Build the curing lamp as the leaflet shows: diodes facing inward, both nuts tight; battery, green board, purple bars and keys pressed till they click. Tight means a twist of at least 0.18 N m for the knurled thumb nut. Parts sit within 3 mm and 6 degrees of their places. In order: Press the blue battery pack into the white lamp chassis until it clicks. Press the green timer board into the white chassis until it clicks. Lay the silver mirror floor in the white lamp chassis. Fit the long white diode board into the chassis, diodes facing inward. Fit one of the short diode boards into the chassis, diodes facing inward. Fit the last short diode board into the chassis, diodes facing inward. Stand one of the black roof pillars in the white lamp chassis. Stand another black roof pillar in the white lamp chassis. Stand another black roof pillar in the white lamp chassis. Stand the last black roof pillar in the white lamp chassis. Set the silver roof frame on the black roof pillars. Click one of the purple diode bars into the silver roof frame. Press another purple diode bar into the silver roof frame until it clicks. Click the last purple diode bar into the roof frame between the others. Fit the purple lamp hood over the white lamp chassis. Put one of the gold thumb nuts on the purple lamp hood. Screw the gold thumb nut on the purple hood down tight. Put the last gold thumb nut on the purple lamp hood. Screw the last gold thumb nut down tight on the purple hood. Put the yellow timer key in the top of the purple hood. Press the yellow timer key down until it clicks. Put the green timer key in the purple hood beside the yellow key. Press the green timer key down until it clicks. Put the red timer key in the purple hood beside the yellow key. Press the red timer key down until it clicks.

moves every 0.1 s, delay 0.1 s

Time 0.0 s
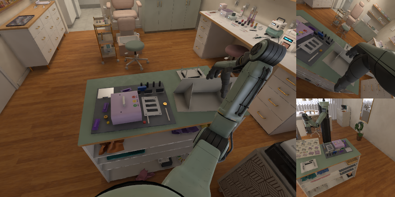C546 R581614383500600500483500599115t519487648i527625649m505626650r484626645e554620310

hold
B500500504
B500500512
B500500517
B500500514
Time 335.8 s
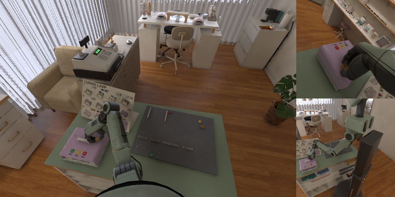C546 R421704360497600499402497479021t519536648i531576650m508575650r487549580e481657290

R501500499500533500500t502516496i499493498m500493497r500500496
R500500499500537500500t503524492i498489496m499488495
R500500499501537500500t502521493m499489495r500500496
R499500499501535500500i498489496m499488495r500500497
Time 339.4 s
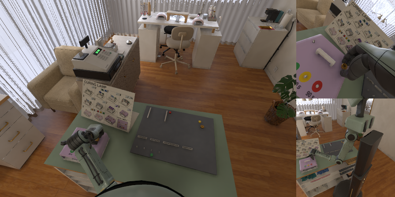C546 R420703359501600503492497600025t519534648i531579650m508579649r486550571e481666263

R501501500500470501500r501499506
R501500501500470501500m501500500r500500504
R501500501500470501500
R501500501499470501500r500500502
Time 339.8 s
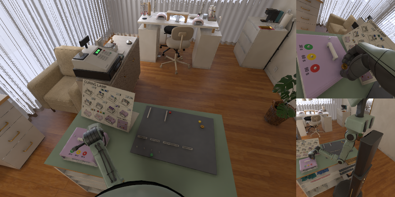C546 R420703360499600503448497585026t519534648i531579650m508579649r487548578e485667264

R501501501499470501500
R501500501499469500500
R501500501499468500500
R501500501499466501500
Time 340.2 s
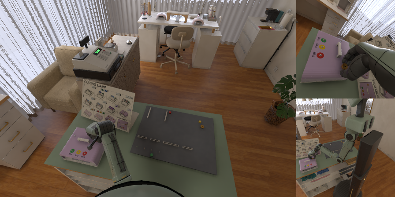C546 R421703360498600502414497552026t519534648i531579650m509579649r487548580e485665272

R501500501499464500500
R501500502499463500500
R500500502499461500500
R500500501499461500500
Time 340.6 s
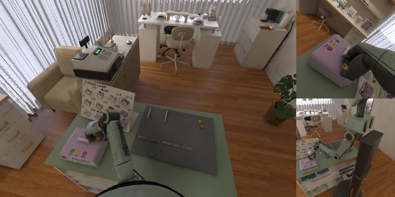C546 R421704360497600501400497499026t519534648i531579650m509579649r487548580e482658287

R500499501498475500500
R500499500498491500500
hold
hold
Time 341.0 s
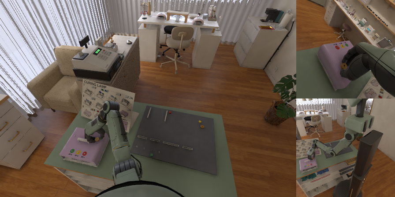C546 R421704360496600499405496469026t519534648i531579650m508578649r487548580e479654294

R500500499500502499500t500501500i500499500m500500501
R500500499500505499500t500504500i500496500m500497501
R500500499500513500500t501508498i499496499m500497499r500500499
R500500499500522500500t502522494i499490497m499490496r500500497
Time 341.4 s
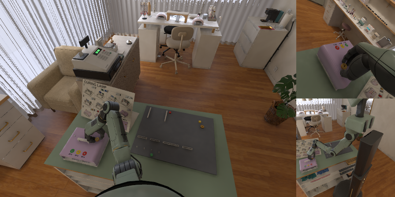C546 R421703360497600499403497475022t519536648i531577650m508577650r487548580e480656292

R501500499500531500500t503524492i498489496m499489495r500500496
R500500499500537500500t503524492i498488497
R499500499501537500500t504521492r500500496
R499500499501536500500t504520493i498489497m500491497
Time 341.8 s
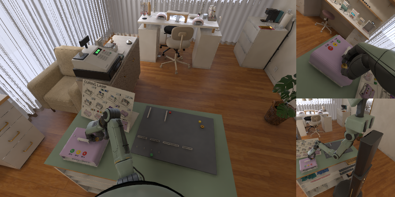C546 R421704360497600500403497523016t518540648i530575649m507574649r487548576e484663277

R499500499501534500500t504518494i499491497m500493497r500500497
R499500499501532500500t503516495i499492497r500501497
R499500499501531500500t503514496m500494498r500501497
R499500499501530500500t503513496i499493498m500495498r500501497
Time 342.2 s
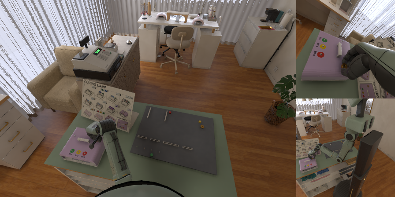C546 R421704360498600502427497568016t518539648i531575649m508574649r487549572e486666266

R499500500500530500500t503512496i499494498r500501497
R499500500500530499500m500495498
R498500500501530499500r500501498
R498500500501531499500
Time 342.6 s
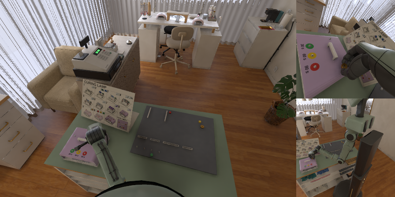C546 R421704359499600503465497593017t519539648i531575649m508575649r487550568e484667262

R498500500500532499500t503515496i498492498m500494498r499502499
R498500500500532499500t503517495m500493497
R499500500500534499500t503518495i498490498m500492497
R499500501500536499500i499490497
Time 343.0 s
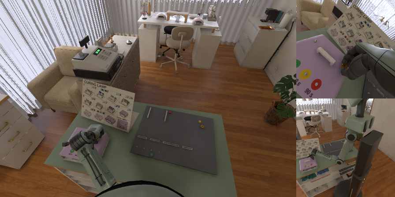C546 R420704359500600503513497599017t519539648i530575649m508574649r486552567e477665266

R498500501499538499500t503516495i499491497
R498500501499540499500t503515496m499494498
R499500501499541499500t504512496i499494498m500495498
R499500501499539499500t504512497
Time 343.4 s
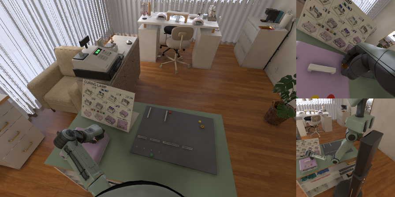C546 R420704360501600503566497575016t518539648i531574649m508574649r486552567e463658276

R499500501499530499500t504512497i499495499
R499499501499514499500
hold
hold
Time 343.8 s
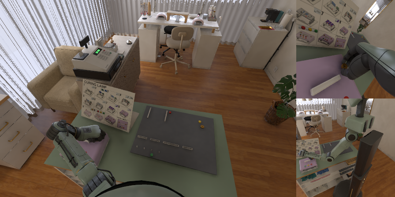C546 R420704360503600502588497548017t518539648i531575650m508575649r486552567e456653282

R500500500t504511497m499495498
Rt502505499i499497499m500498499
R500500500500497500500t499500500i500499500m501500500
R500500500500491500500t500499500i500501500m500501500
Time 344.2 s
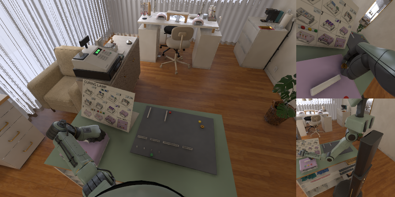C546 R420704360503600502587497549018t519538648i531575650m508575649r486552567e457653281

R500500500500483500500m500501500
R500501500500473500500t500499500i500501500m500501500
R501501499500464500500i500501500m500501500
R501500499500460500500t500498500i500502500m500502500
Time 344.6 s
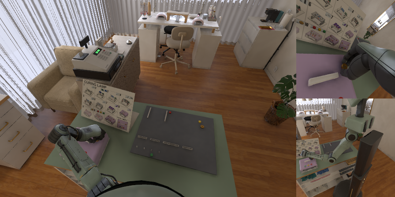C546 R420704360502600502567497574021t519536648i531576650m508577649r486552567e466660273

R501500499500461500500
R502500500500462501500t500499500
R502501500500464501500t500499500r500499502
R502500500501466501500r500498506
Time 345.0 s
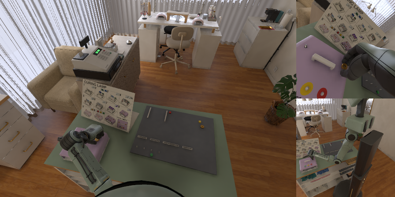C546 R420704359501600502513498599025t518535648i531578650m508579649r486552567e478665265

R501500500501468501500t501499500r501497508
R501501500500469501500r501497508
R501501501500469501500t501499500r500499506
R502500501500470501500r500500504
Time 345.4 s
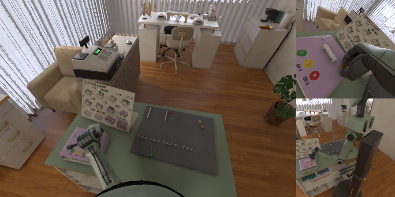C546 R420704359500600503465497593026t519534648i531578650m508579649r487548576e484667263

R501500501499471501500
R501500501499471500500
R501500501500470500500r500500501
R501501500499469501500
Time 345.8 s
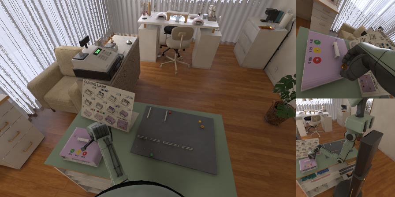C546 R421704360499600503427497568026t519534648i531578650m508579649r487549579e486666268

R500500501499468501500
R501500501499466500500
R501500501499464500500
R500500502499462500500
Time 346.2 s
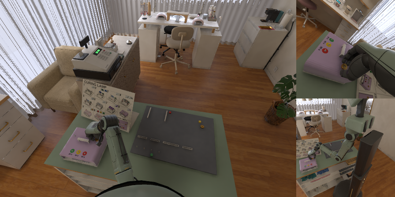C546 R421704360497600502403497524026t519534648i531578650m508579649r487549580e484662280

R500500502499462500500
R500499501498465500500
R500499500498478499500
hold
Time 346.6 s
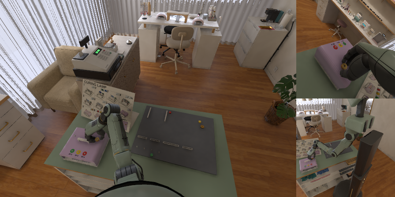C546 R421704360496600500404497471026t519534648i531578650m508579649r487549580e479654294

hold
R501500498500500500500m500501501
hold
hold
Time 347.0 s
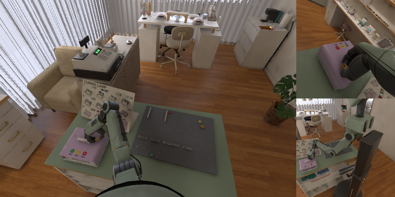C546 R421704360497600500405497469026t519534648i531578650m508578650r487549580e479654295

R500501499499502500500t500501500i500498500m500499500
R500501499499505500500t500504500i500496500m500496500
R500500499500513500500
R500500500501521499500t500500501i500499500m500499500
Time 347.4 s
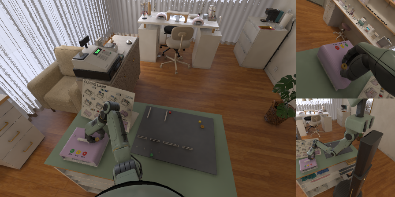C546 R421704360497600499403496475022t519536648i531576650m508576650r487549580e480656292

R501500499501530499500t501506499i499497499m500498499r500500499
R500500499500537500500t502513496i498493498m500494497r500500496
R500500499500538501500t502516494i498492497m500493496
R500499499501536500500t501512496i499493498m500494497r500500496
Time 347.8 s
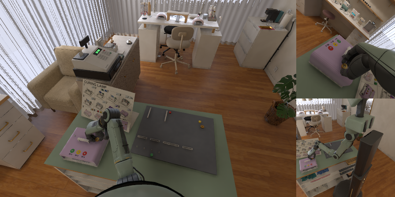C546 R421704360497600500403498523018t520538648i530575650m508575649r487549577e484663277

R500499499501534500500t501513497i499491498m500492498r500500497
R499499500501533500500t501517495i499489497m500490497r500500497
R499499500501531500500t502518495r500500497
R500500499501530500500t502516495i498491497m499492497r500501497
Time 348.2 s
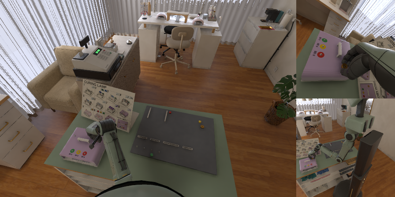C546 R421704360498600501427497568016t519538648i531574650m508574650r487549573e486666266

R500499499501530500500t501512497i499494498m499494498r500501497
R500499499500530499500t501509498i499495499m499495499r500501497
R499500500500530499500t501507499i499496499m500496499r500501497
R499500500500530500500t501505499i499496499m500497499
